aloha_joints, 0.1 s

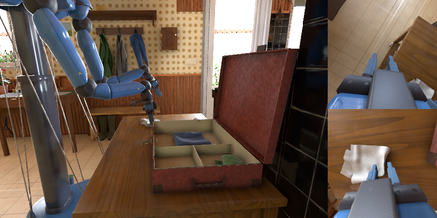R joints -34 14 78 2 -80 27, 485 61 42, 15 14 -98, 11 -99 -12, 30. L joints 23 7 103 1 -79 -1, 545 408 149, 47 18 -86, 36 -93 0, 32. Torso joints 705. Base. Camera 505 -1019 388, 5 97 -24, 100 -6 -2
[0.398, 0.115, 1.794, 0.014, -1.380, -0.024, 0.34, -0.586, 0.253, 1.353, 0.033, -1.404, 0.479, 0.32, 0.705, 0.000, 0.000, 0.000]

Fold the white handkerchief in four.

[0.398, 0.114, 1.795, 0.014, -1.381, -0.023, 0.34, -0.582, 0.208, 1.490, 0.003, -1.503, 0.474, 0.32, 0.705, 0.000, 0.000, 0.000]
